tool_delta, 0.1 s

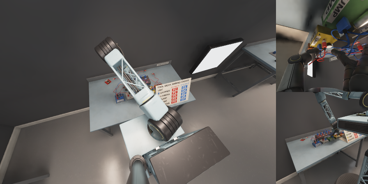R 142 949 626, 41 74 53, -67 -15 73, 38, tips 0 -20 175, 30 125 156, 0 41 178, -30 123 159. Camera 1893, 0 85 53, 100 0 0

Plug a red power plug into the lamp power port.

R496504501503508495492t500498501i500500500m500488500r500502498
